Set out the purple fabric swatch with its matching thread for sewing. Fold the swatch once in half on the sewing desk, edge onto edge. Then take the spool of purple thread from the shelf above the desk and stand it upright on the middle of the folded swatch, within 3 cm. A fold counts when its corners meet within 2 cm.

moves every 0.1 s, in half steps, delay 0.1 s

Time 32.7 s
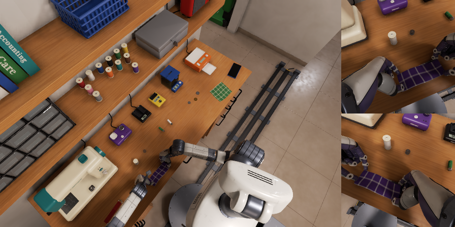C564 R497823316508584446429543556018t515524624i515570625m507544573r490540566l478540559e593784315 L473823291554584505571458443018t515476624i515430625m506456574r490459565l479461559e433733208

hold
R500498500 L500498500
R500496500 L500496500
R500496500 L500494500
R500496500
R500496500 L500496500
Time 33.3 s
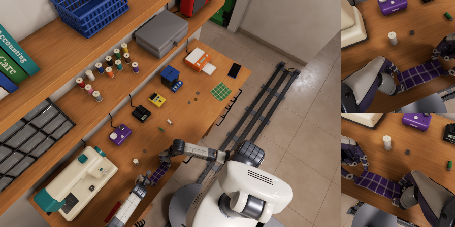C564 R497823316508584446429542556018t515524624i515570625m506543574r490540566l479539560e593784315 L473823291554584505571458443018t515476624i515430625m506456574r490460566l479461560e433732207

R502494504 L495494496
R504492514 L488492492
R506490521 L482490490
R504488522502500501500 L479488490502500501500
R500482518506500508500 L479482487506500508500
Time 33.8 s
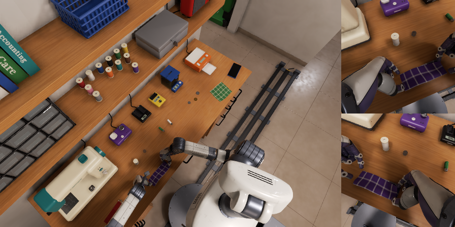C564 R498821318508584446429542556018t515524624i515570625m506543574r490540566l479539560e593784316 L471821289554584505571458444018t515476624i515430625m506456574r490460566l479461560e433731206

R495470512515500519500 L480472483513500519500e501490459
R492462506522500527500 L483462480522500527500e508496446
R490458502525500532500 L485456481526500531500
R489456504525500532500 L485456481526500531500
R487458502525500532500 L485458484525500532500
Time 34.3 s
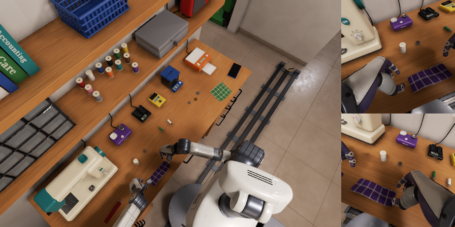C564 R495812322488592462423515561018t515524624i515570625m506543574r490540566l479539560e601783315 L465811285535592520577485438018t515476624i515430625m506456574r490460566l479461560e435729191

R489466504520500526500 L486466488522500527500
R494482500512500513500 L494482492
hold
hold
L499502502500500500500
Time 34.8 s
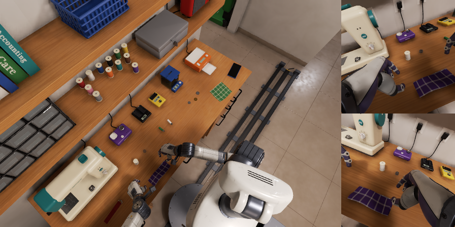C564 R494807322477593471422500562018t515524624i515570625m506543574r490540566l479539560e604782312 L463807283524593529578500438018t515476624i515430625m506456574r490460566l479461560e437730185

hold
Rt500497501i500505501m500500504
Rt500487502i502516502m499502518
Rt500475501i504526501m499522541 L500500500
Rt500470498i504527498m499547545
